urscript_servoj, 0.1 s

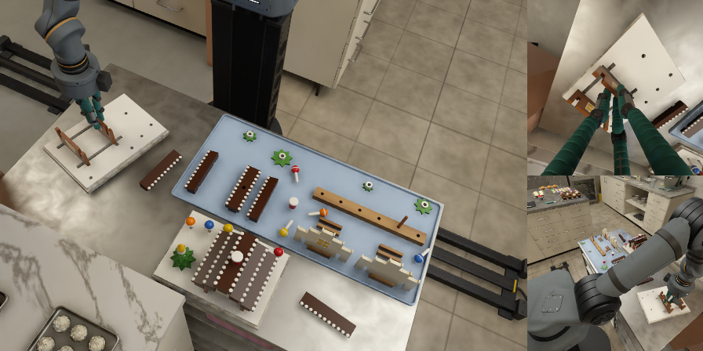R joints 30 -20 50 105 -9 30 -88, 565 -141 81, 0 -1 -100, -95 30 0, 14. Torso joints 855. Base. Camera 1070 473 1008, -50 -15 -85, -40 91 8
servoj([0.5167, -0.3535, 0.8677, 1.8266, -0.1515, 0.5215, -1.5417])
rq_move(227)
set_torso([0.855])
set_base([0.000, 0.000, 0.0000])

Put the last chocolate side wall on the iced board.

servoj([0.5153, -0.3566, 0.8675, 1.8354, -0.1492, 0.5118, -1.5344])
rq_move(236)
